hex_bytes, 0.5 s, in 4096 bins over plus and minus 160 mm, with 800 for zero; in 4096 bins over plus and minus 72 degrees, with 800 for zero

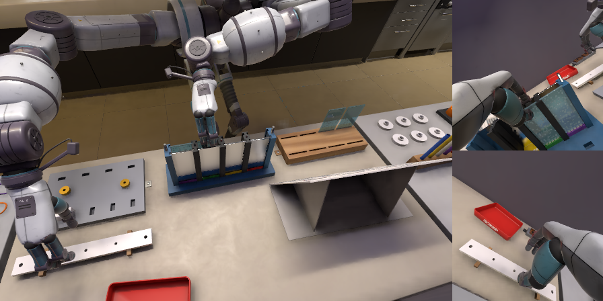R -369 568 181, 1 100 -3, 23 -3 -97, 59, tips 22 19 153, 30 98 155, 5 98 154. L -47 507 450, 10 92 -39, -19 40 90, 0, tips 22 -48 153, 30 -69 155, 6 -69 155. Camera 669, 2 78 63, 100 -2 0

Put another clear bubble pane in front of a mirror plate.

80380180080080080080B8008008008008008008008008007FD7F57F9800800800EAB7F68DC8328067488317FD76382B
